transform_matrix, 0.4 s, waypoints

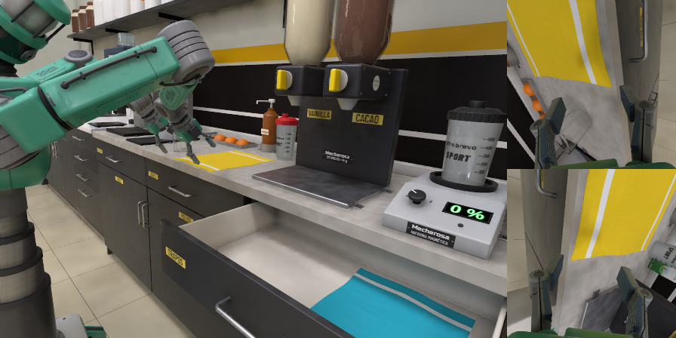R 576 -60 968, 61 4 -79, 79 6 62, 75. L 560 165 968, 62 5 -79, -78 -6 -62, 75. Base. Camera 21 -980 1188, 63 74 -25, 77 -64 4
right matrix: -0.073 0.786 0.614 0.576 0.997 0.059 0.042 -0.060 -0.003 0.615 -0.788 0.968; gripper: 0.075
left matrix: 0.075 -0.784 0.616 0.560 -0.997 -0.059 0.047 0.165 0.000 -0.617 -0.787 0.968; gripper: 0.075
base: 0.000 0.000 0.000

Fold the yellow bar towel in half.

right matrix: -0.081 0.783 0.616 0.579 0.997 0.061 0.054 -0.065 0.005 0.619 -0.786 0.886
left matrix: 0.079 -0.782 0.618 0.562 -0.997 -0.063 0.048 0.162 0.002 -0.620 -0.785 0.886
